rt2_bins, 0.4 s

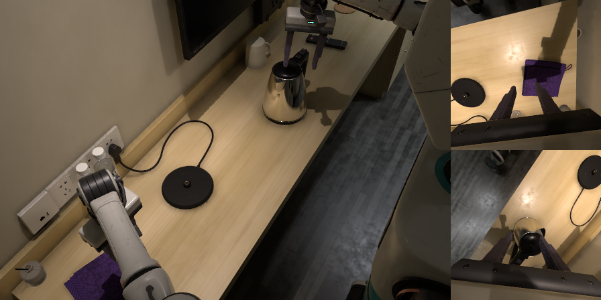R 541 -461 981, 10 3 -99, 88 47 10, 73. L 641 241 886, 12 -4 -99, 5 100 -3, 52. Camera 151 481 1739, 39 -53 -75, -84 -54 -5

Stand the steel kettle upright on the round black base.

0 148 83 124 132 124 72 121 133 136 123 128 126 126 157
